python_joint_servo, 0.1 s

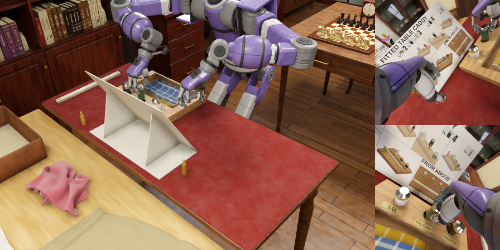R joints 120 40 -98 123 -132 81 -91, 503 -77 96, 0 0 -100, 100 0 0, 24, tips 15 26 124, 24 64 126, 6 65 125, -10 43 56. L joints 111 73 -76 124 74 -62 28, 488 222 152, 0 0 -100, -90 43 0, 50, tips 15 -14 124, 24 -79 126, 6 -79 125, -10 -40 66. Torso joints 369. Base. Camera 1341 1095 935, -55 -59 -59, -70 71 -5
right.servo_j([2.101, 0.700, -1.707, 2.144, -2.307, 1.407, -1.593])
right.gripper.move(0.024)
right.move_thumb(0.015, 0.026, 0.124)
right.move_index(0.024, 0.064, 0.126)
right.move_middle(0.006, 0.065, 0.125)
right.move_ring(-0.010, 0.043, 0.056)
left.servo_j([1.938, 1.273, -1.323, 2.159, 1.285, -1.090, 0.492])
left.gripper.move(0.050)
left.move_thumb(0.015, -0.014, 0.124)
left.move_index(0.024, -0.079, 0.126)
left.move_middle(0.006, -0.079, 0.125)
left.move_ring(-0.010, -0.040, 0.066)
torso.move(0.369)
base.move(0.000, 0.000, 0.000)

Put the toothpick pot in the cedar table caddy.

right.servo_j([2.092, 0.699, -1.713, 2.142, -2.319, 1.403, -1.590])
right.gripper.move(0.009)
right.move_thumb(0.016, 0.039, 0.121)
right.move_index(0.022, 0.055, 0.124)
right.move_middle(0.006, 0.059, 0.123)
left.move_middle(0.007, -0.079, 0.125)
left.move_ring(-0.010, -0.041, 0.066)
